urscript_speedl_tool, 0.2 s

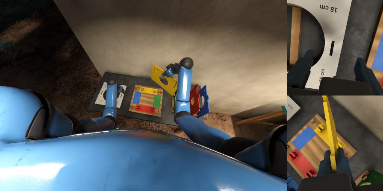R 165 601 499, -37 85 38, 72 0 70, 10. L -237 836 464, 3 99 17, 98 0 -18, 76. Base. Camera 1725, 0 89 45, 100 0 0

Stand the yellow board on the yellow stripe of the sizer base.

speedl(in_tool([0.070, -0.068, 0.192, 0.38, 0.00, -0.59]), a=5) # right
rq_move(255) # right
speedl(in_tool([0.000, 0.000, 0.000, 0.00, 0.00, 0.00]), a=5) # left
rq_move(49) # left
set_base([0.000, 0.000, 0.00])
